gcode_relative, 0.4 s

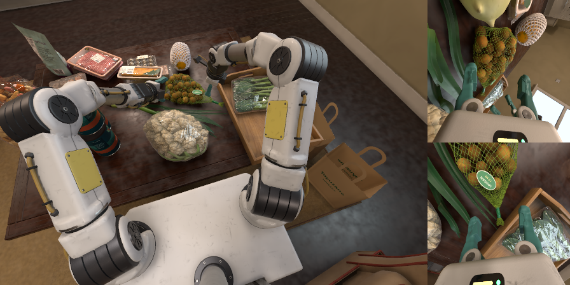R 566 -192 131, 28 10 -95, 78 -60 17, 66. L 608 6 131, 61 -50 -61, 47 -39 79, 72. Camera -11 -20 728, 46 -14 -88, -31 -95 0

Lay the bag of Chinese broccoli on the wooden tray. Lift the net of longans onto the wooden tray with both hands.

T1 G91 G1 X3.4 Y5.7 Z-0.2 A0.5 B0.1 C-0.8 S65.7
T2 G91 G1 X0.2 Y0.4 Z-0.2
